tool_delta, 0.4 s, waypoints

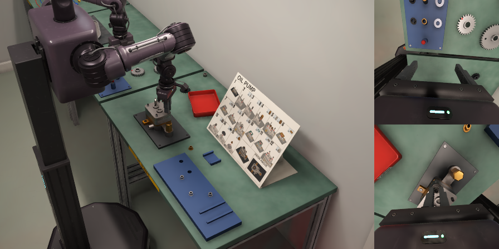R -90 1169 1536, 0 100 -1, -35 -1 -94, 12. L -317 1085 1839, 0 100 0, 87 0 49, 98. Base. Camera 1256, 0 63 77, 100 0 0

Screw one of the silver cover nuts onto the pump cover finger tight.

R499500500500500550488 L500500500500500500500 B500500500
